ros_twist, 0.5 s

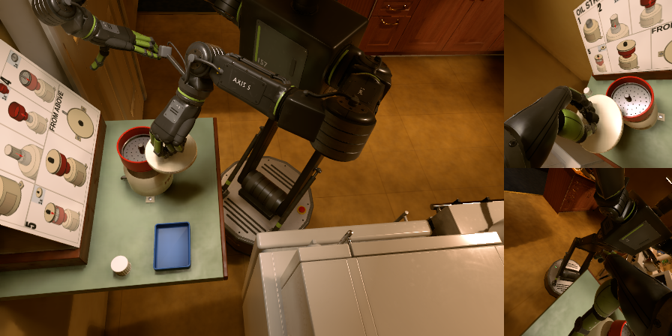R 366 -301 226, -2 0 -100, -93 37 2, 96, tips 15 -34 109, 21 127 110, 4 127 111, -13 128 107, -29 121 89. L 462 -15 221, 1 0 -100, -100 -2 -1, 14, tips 15 -32 124, 25 -63 126, 7 -59 125, -10 -42 56, -22 -41 51. Base. Camera 716 389 879, -44 -30 -85, -66 74 8

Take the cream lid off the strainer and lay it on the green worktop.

right_twist: {linear: {x: 0.001, y: 0.000, z: 0.000}, angular: {x: 0.00, y: 0.00, z: 0.00}}
right_gripper: {position: 0.096}
right_thumb: {thumb_x: 0.000, thumb_y: 0.000, thumb_z: 0.000}
right_index: {index_x: 0.000, index_y: 0.000, index_z: 0.000}
right_middle: {middle_x: 0.000, middle_y: 0.000, middle_z: 0.000}
right_ring: {ring_x: 0.000, ring_y: 0.000, ring_z: 0.000}
right_little: {little_x: 0.000, little_y: 0.000, little_z: 0.000}
left_twist: {linear: {x: -0.020, y: 0.081, z: -0.196}, angular: {x: 0.00, y: 0.00, z: 0.00}}
left_gripper: {position: 0.000}
left_thumb: {thumb_x: 0.000, thumb_y: 0.000, thumb_z: 0.000}
left_index: {index_x: 0.000, index_y: 0.000, index_z: 0.000}
left_middle: {middle_x: 0.000, middle_y: 0.000, middle_z: 0.000}
left_ring: {ring_x: 0.000, ring_y: 0.000, ring_z: 0.000}
left_little: {little_x: 0.000, little_y: 0.000, little_z: 0.000}
cmd_vel: {linear: {x: 0.000, y: 0.000}, angular: {z: 0.000}}
